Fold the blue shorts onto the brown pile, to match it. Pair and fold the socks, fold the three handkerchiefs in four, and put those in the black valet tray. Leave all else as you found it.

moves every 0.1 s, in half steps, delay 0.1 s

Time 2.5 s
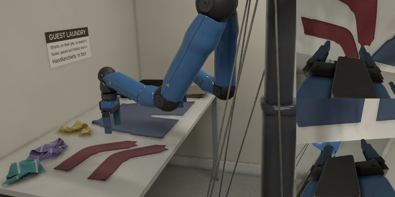C516 R537625651500600500528500596094e578591588 L454622570500600500527500596094e512577517

hold
B501500497
B503500489
B507500478
B511499467
B514498457
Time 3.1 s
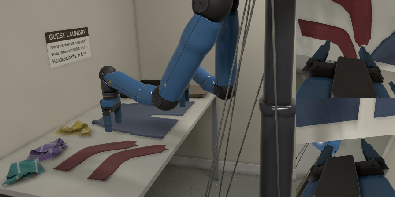C516 R541625654500600500532500595094e579591588 L454621576500600500532500595094e510577520

B516498448
B519498441
B521498434
B522498429
B523497426
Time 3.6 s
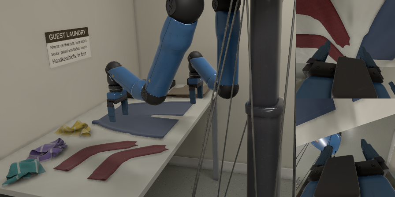C516 R557625664500600500550500587094e582591592 L457622605500600500550500587094e501577539

B524497423
B524497423
B523497425
B522497428
B521498432
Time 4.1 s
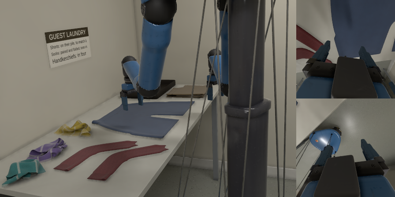C516 R588625672500600500575500566094e588591595 L474622647500600500575500567094e495577569

L502498498 B519498438
B517498446
B514499455
B511500464
B508500474
